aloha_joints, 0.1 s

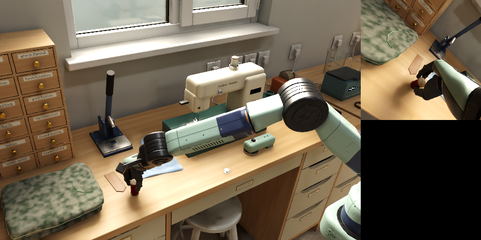R joints 29 53 -7 63 -33 44 70, 593 -460 41, 0 0 -100, 13 -99 0, 24, tips 15 26 125, 24 65 126, 6 66 126, -10 41 66, -22 39 60. Camera 887 263 771, -46 -72 -53, -85 52 3
[0.513, 0.923, -0.114, 1.092, -0.571, 0.774, 1.222, 0.25, 0.015, 0.026, 0.125, 0.024, 0.065, 0.126, 0.006, 0.066, 0.126, -0.010, 0.041, 0.066, -0.022, 0.039, 0.060]

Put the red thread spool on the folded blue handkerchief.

[0.513, 0.923, -0.114, 1.092, -0.571, 0.774, 1.222, 0.09, 0.015, 0.030, 0.124, 0.024, 0.063, 0.125, 0.006, 0.064, 0.125, -0.010, 0.041, 0.066, -0.021, 0.039, 0.060]
